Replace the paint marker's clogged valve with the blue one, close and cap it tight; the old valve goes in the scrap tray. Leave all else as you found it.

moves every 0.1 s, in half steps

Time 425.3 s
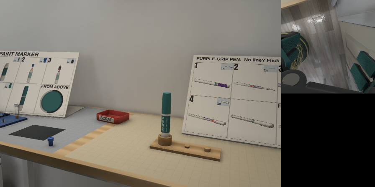C510 R561503294500600500559500419112e456388279

hold
R497500505
R496498511
R488498523
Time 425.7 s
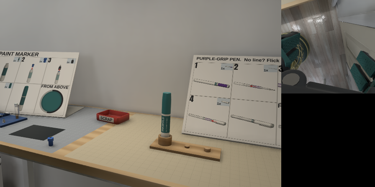C510 R560503295500600500559500419112e455388279

R482500538500500500495
R474500554
R468500569500500500497
R461500579
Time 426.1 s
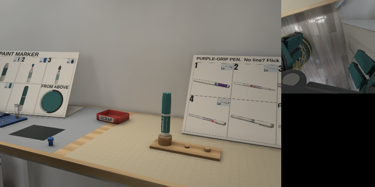C510 R554503308500600500559500419104e451388285

R458500585500500500497
R456498588e464502553
R455496590502500501496e458504559
R454496591
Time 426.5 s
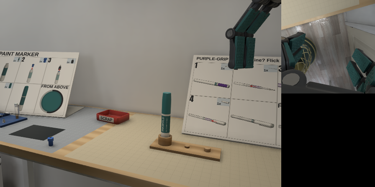C510 R545503325500600499559499419098e443388298

R454498591502500501497
R458500594
R459502599502500501497e470512550
R460504597e477512542
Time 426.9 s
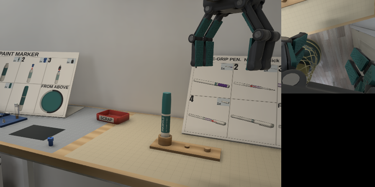C510 R534503349500600499559499419092e435390309

R459504592500500500497e499502506
R460500590e513496487
R460498590502500501497e517496487
R461500588e526498488
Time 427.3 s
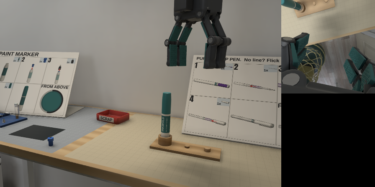C510 R526504367500600499559499419086e436391310

R467502583e531500491
R470502569e523502500
R474500559e517504503
R479500543e516502496
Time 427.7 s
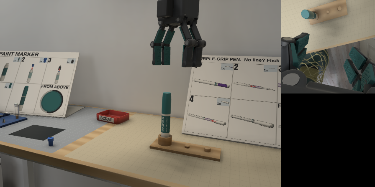C510 R519504384500600499559499419086e440392311

R487498525503498499503e518500490
R497498510503500499503
R498500503502500501503
R499500502502500501495
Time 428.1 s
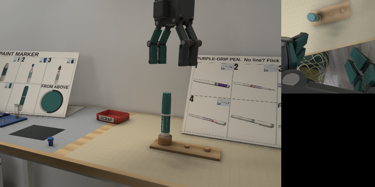C510 R518504386500600500559500419089e443392310

hold
R501500498500500500500
hold
hold
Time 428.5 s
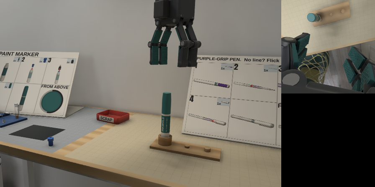C510 R518504386500600500559500419084e443392309

hold
R498500503500504500500
R498500508500510500491
R497502517500518500500e505502508
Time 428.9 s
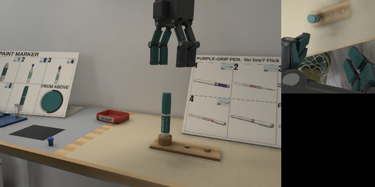C510 R518504387500600500556500417083e442392311

R495502523500524500484e516504505
R496502526500528500500e516504505
R494500529500530500492e515506507
R495500527500530500500e516506508
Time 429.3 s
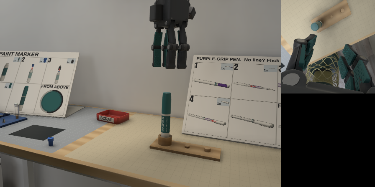C510 R517504393500600500535500406059e445393312

R498504527500530500493e515506509
R500504528500528500500
R498504527500526500500e504508516
R497502521501520498500e512504503
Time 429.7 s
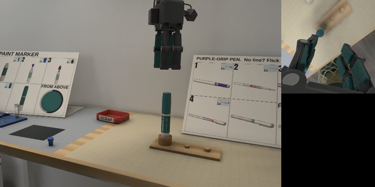C510 R516505399500600499515499401053e447395316

R499500509502512501500
R500500504502506501500
R498500503500502500503
R499500502500500500503
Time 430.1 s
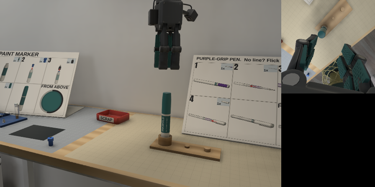C510 R516505400500600500511500401056e448395316

R501500498500500500495
hold
hold
hold
hold
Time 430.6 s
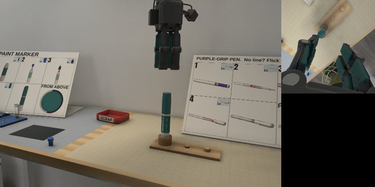C510 R516505400500600500511500401050e448395316

R499502502500504500500
R500506504500510500500e502502504
R502512508500516500503e514504504
R504518512500524500500e520506505
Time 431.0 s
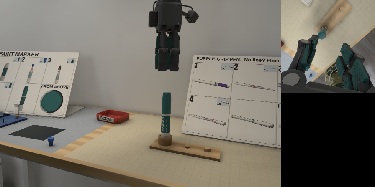C510 R516506401500600500505500400050e449396317

R504522512500528500495
R503522511500530500493e510508515
R502522513501530498500e519508507
R506522513501530498500e521508508
